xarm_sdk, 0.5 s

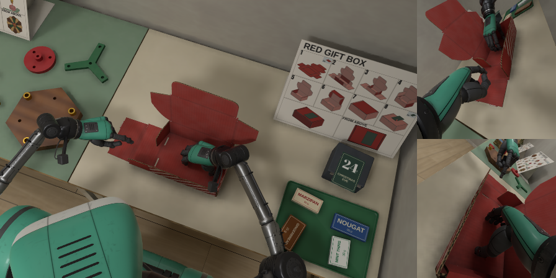R 487 -69 16, 0 1 -100, 10 99 1, 72, tips 15 2 124, 21 90 125, 4 89 125, -12 91 122, -28 91 108. L 453 215 52, 11 -18 -98, -54 81 -21, 0, tips 33 -78 94, 29 -109 121, 5 -40 64, -10 -37 58, -22 -37 54. Base. Camera 91 -219 1226, 38 12 -92, 34 -94 2
right.set_servo_cartesian([487.3, -68.8, 16.5, 179.3, 0.2, 174.0])
right.set_gripper_position(641)
right.move_thumb(15.5, 1.7, 123.8)
right.move_index(20.8, 89.7, 125.4)
right.move_middle(4.2, 88.6, 124.7)
right.move_ring(-12.2, 91.5, 122.0)
right.move_little(-27.6, 91.3, 108.5)
left.set_servo_cartesian([453.4, 214.9, 52.2, -167.8, -0.3, -146.5])
left.set_gripper_position(0)
left.move_thumb(33.0, -78.1, 94.5)
left.move_index(28.8, -109.5, 121.0)
left.move_middle(5.2, -40.0, 63.8)
left.move_ring(-9.6, -37.2, 58.5)
left.move_little(-21.9, -37.1, 54.3)
base.move(0.0, 0.0, 0.0)

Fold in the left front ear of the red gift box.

right.set_servo_cartesian([486.7, -70.3, 2.2, 178.5, -0.3, 174.0])
right.set_gripper_position(627)
right.move_thumb(15.3, 4.5, 124.4)
right.move_index(20.7, 89.8, 125.4)
right.move_middle(4.0, 89.7, 125.5)
right.move_ring(-12.1, 91.7, 122.0)
right.move_little(-28.2, 92.2, 108.0)
left.set_servo_cartesian([423.6, 219.9, 48.7, -168.1, -0.6, -146.4])
left.move_thumb(32.9, -78.2, 94.3)
left.move_index(28.9, -110.0, 121.0)
left.move_middle(5.2, -39.9, 64.3)
left.move_ring(-9.7, -37.3, 58.9)
left.move_little(-21.6, -37.2, 54.7)
